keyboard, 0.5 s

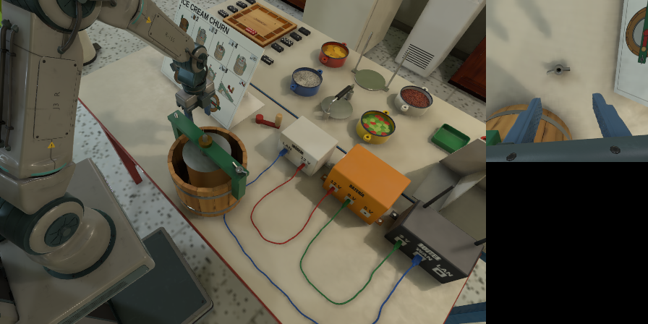R -114 670 602, 1 100 -1, 68 0 74, 60. Base. Camera 786, 3 84 54, 100 -4 0

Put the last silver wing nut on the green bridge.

> a20 f50 q3
